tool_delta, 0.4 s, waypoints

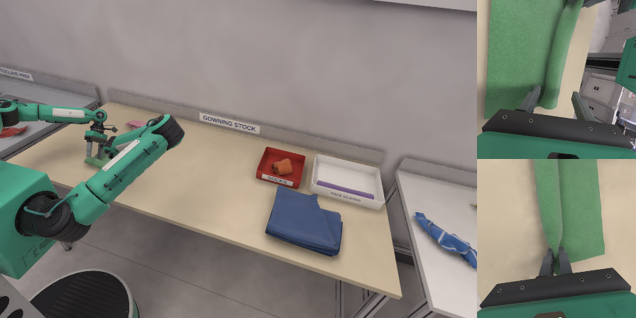R -522 874 953, -12 95 29, 29 -25 92, 11. L -696 853 1039, -1 72 -70, -22 -68 -69, 64. Base. Camera 901, 4 62 78, 100 -7 0

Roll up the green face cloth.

R499506500529500506496 L501502491520500504500
